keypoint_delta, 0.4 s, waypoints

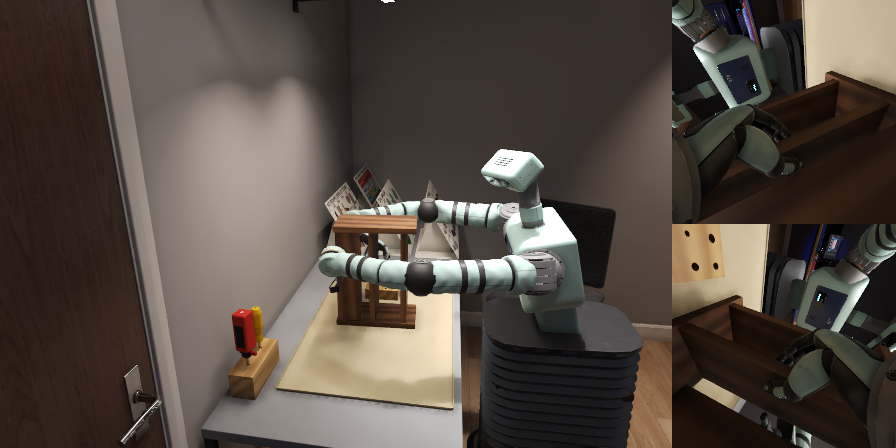R 114 642 1546, -15 54 -82, 98 0 -18, 28, tips 13 19 104, 18 60 105, 4 59 105. L 92 641 1433, 16 54 83, -98 0 18, 28, tips 12 -19 104, 18 -60 105, 3 -60 105. Base. Camera 821, -1 31 95, 100 4 0

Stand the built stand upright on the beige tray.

R499500494496499500505499499t500500501i500499500m500500500 L501501506496499502505499500t500501500i500499500m500499500 B500500500
